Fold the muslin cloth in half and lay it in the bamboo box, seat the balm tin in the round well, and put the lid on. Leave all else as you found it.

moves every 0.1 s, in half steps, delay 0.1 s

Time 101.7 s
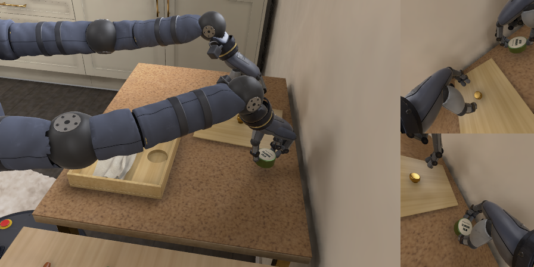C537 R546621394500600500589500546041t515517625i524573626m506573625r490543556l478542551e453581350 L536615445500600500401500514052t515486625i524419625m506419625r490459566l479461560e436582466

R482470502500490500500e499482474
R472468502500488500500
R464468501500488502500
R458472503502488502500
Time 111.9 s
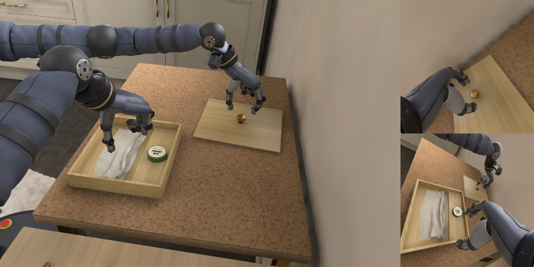C537 R466601379500600500565500576067t515505625i523588626m506588626r490540566l479539560e426577287 L537622445500600500401500514052t515486625i524419625m506419625r490459566l479461560e436586467

R469488448500524500500 L500514500
R469490448498522500500 L500514500
R469490450498520500500 L500516500
R470492451500520502500 L500516500
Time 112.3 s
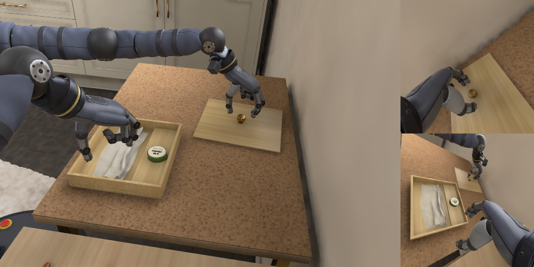C537 R459599367501600500578499563067t515505625i523588626m506588626r490540566l479539560e416577279 L537625445500600500401500513052t515486625i524419625m506419625r490459566l479461560e436588467

R472494453500518502500 L500514500
R475496459498514500500 L500510500
R477498465498512500500 L500508500
R482500470500510500500 L500508500
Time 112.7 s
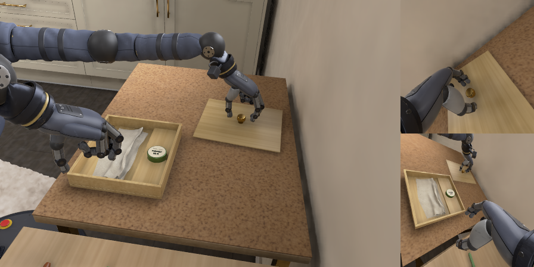C537 R453597356500600500586500552067t515505625i523588626m506588626r490540566l479539560e406578273 L537628445500600500401500514052t515486625i524419625m506419625r490459566l479461560e436590467

R487500477500508500500 L498508500
R493500489
hold
R500500500
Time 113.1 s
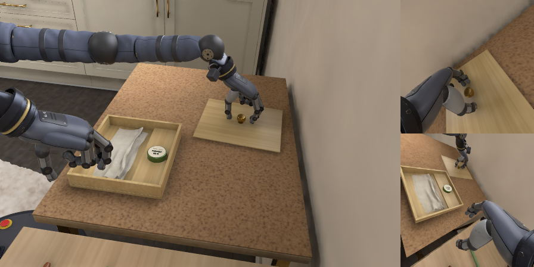C537 R450597351500600500589499546067t515505625i523588626m506588626r490540566l479539560e400580270 L536630444500600500401500514052t515486625i524419625m506419625r490459566l479461560e436591468

hold
hold
hold
L502498502
hold
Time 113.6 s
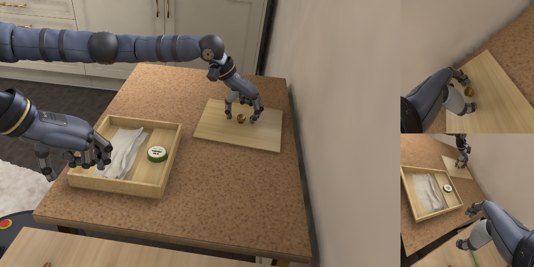C537 R450597351500600500589500547067t515505625i523588626m506588626r490540566l479539560e400580270 L537630445500600500401500513052t515486625i524419625m506419625r490459566l479461560e436591468

R500498500500502500500
L500500500
hold
hold
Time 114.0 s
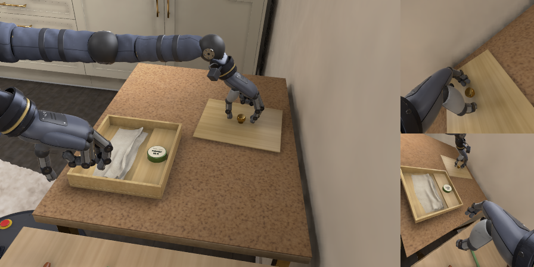C537 R450597351500600500589500546067t515505625i523588626m506588626r490540566l479539560e400580270 L537630445500600500401500513052t515486625i524419625m506419625r490459566l479461560e436590467

Lt500494500i500505500m500505500
hold
L500502500t500494500i500505500m500505500
Lt500495500i500505500m500505500
Lt500496500i500505500m500505500
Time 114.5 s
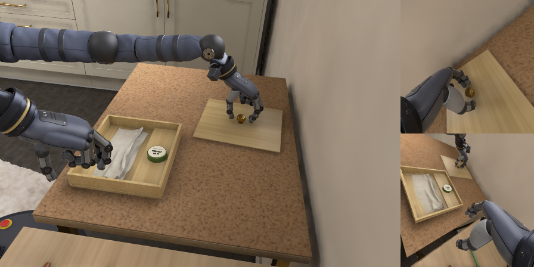C537 R450597351500600500589500546067t515505625i523588626m506588626r490540566l479539560e400580270 L537630445500600500401500514041t515481625i524424625m506424625r490459566l479461560e436590467

Lt500495500i500505500m500505500
Lt500495500i500505500m500505500
Lt500495500i500505500m500505500
Lt500494500i500505500m500505500
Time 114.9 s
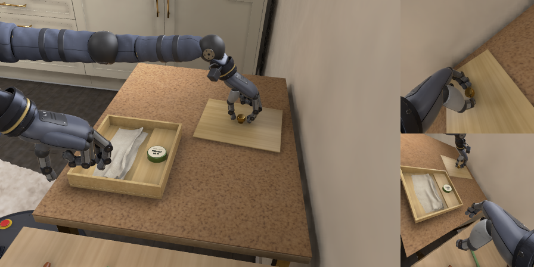C537 R450597351500600500589500546067t515505625i523588626m506588626r490540566l479539560e400580270 L537630445500600500401500514029t515475625i524431625m506431625r490459566l479461560e436590467

Lt500494499i500505500m500505500
Lt500499499i500505500m500505500
Li500501500m500505500
Lt500494499i500503499m500502499
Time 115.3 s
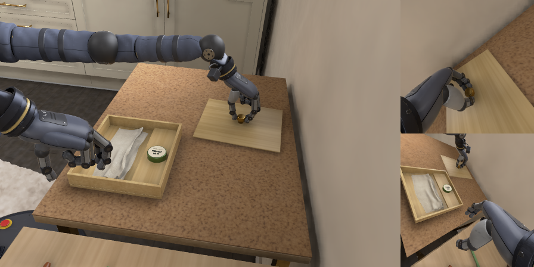C537 R450597351500600500589500546067t515505625i523588626m506588626r490540566l479539560e400580270 L537630445500600500401500514021t515472625i524436626m506437626r490459566l479461560e436590467

Lt501483496i499507498m500505497r500500498l500500498
Lt502479494i498509497m500507496r500500497
L500496500r500500497l501500497
L500492500i498510497m500508497r500500497
L500486500t502481494r500500497l501499498
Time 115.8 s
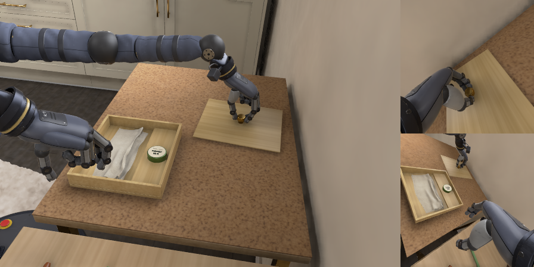C537 R450597351500600500589500546067t515505625i523588626m506588626r490540566l479539560e400580270 L537630445500600500401500513018t515470624i524436625m506438625r490460563l479461557e436590467

R498500500 L498480500t502478492i499512496m499509496r500500497l501500498
L498476498t502476492i498513496m499510496r500500497l500500498
L498474500t503475490i498514495m499511495l500500498
L498472498t503475491r500499497l500500498
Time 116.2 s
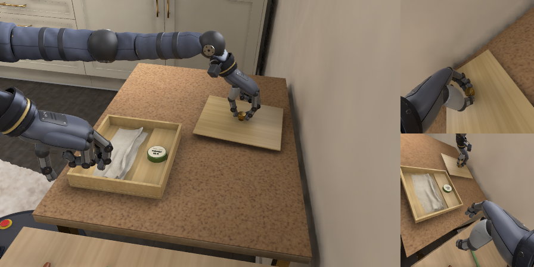C537 R450597351500600500589500546067t515505625i523588626m506588626r490540566l479539560e400580270 L537627445500600500401500513017t515469624i524436625m506438625r490460560l479460555e436589467

L496470499l500499498
L490468499l500499498
L488468500e499490522
L486468500r500499499l500499499e497488523
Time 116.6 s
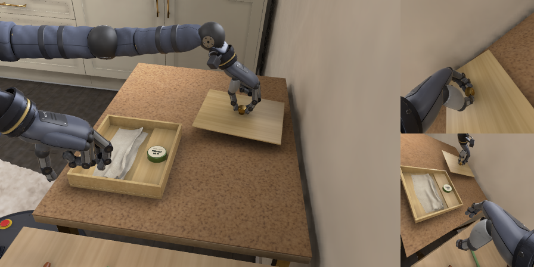C537 R450597351500600500589500546067t515505625i523588626m506588626r490540566l479539560e400580270 L536620444500600500401500514016t515469624i525436625m505438625r490459557l479459552e436587468

L484468498e499490520
L484472498
L483474496r499499499
L486478498
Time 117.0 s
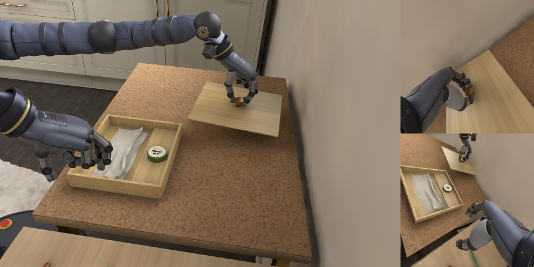C537 R450598351500600500589500546067t515505625i523588626m506588626r490540566l479539560e400580270 L533614444500600500401500513016t515469624i525436625m505438625r490458556l478458551e435585473

L490484499
hold
L498496500
hold
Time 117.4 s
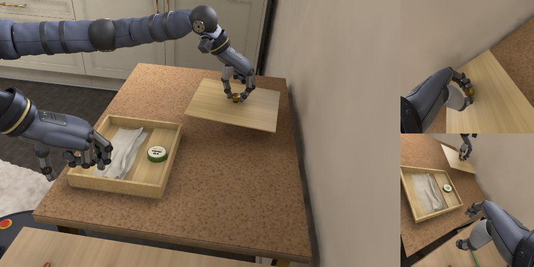C537 R450597351500600500589500546067t515505625i523588626m506588626r490540566l479539560e400579270 L530611444500600500401500513016t515469624i525436625m505438625r490457556l478458551e435585475

hold
L496496499
L492496497500504500500
L488496498500506500500
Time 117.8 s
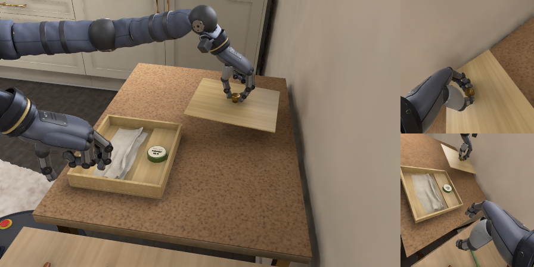C537 R450597351500600500589500546067t515505625i523588626m506588626r490540566l479539560e400579270 L530611443500600500401500514016t515469624i525436625m505438625r490457556l478458551e435585476

L483496496500506500500
L481496494500506500500
L481496494500508500500
L479496493500510500500
